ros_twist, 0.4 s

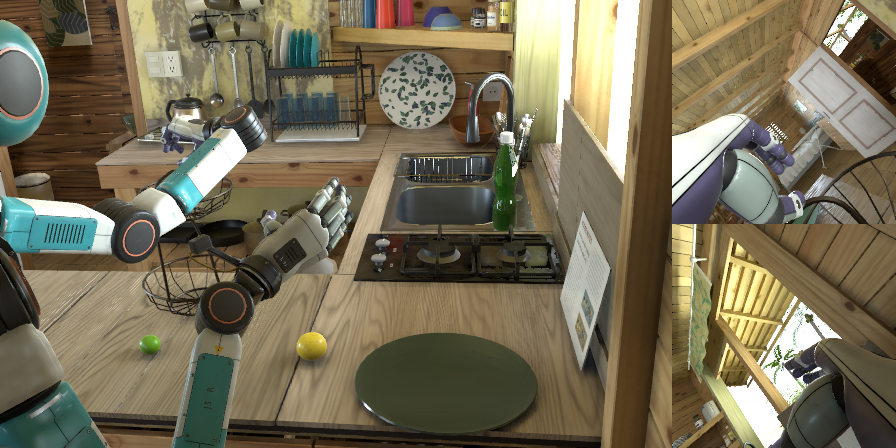R 495 -35 420, 64 75 17, 64 -64 43, 93, tips 15 -10 122, 21 103 119, 4 105 123, -13 105 119, -28 101 98. L 544 550 374, -31 60 -74, 23 -70 -67, 28, tips 15 -26 122, 23 -69 123, 6 -69 123, -9 -31 78, -19 -32 71. Camera -30 -884 757, 53 77 -35, 81 -58 -6

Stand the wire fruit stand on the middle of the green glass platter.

right_twist: {linear: {x: 0.000, y: 0.004, z: 0.000}, angular: {x: 0.00, y: 0.00, z: 0.00}}
right_gripper: {position: 0.093}
right_thumb: {thumb_x: 0.000, thumb_y: 0.000, thumb_z: 0.000}
right_index: {index_x: 0.000, index_y: 0.000, index_z: 0.000}
right_middle: {middle_x: 0.000, middle_y: 0.000, middle_z: 0.000}
right_ring: {ring_x: 0.000, ring_y: 0.000, ring_z: 0.000}
right_little: {little_x: 0.000, little_y: 0.000, little_z: 0.000}
left_twist: {linear: {x: 0.012, y: -0.031, z: -0.014}, angular: {x: -0.02, y: -0.01, z: 0.03}}
left_gripper: {position: 0.028}
left_thumb: {thumb_x: 0.000, thumb_y: 0.000, thumb_z: 0.000}
left_index: {index_x: 0.000, index_y: 0.000, index_z: 0.000}
left_middle: {middle_x: 0.000, middle_y: 0.000, middle_z: 0.000}
left_ring: {ring_x: 0.000, ring_y: 0.000, ring_z: 0.000}
left_little: {little_x: 0.000, little_y: 0.000, little_z: 0.000}
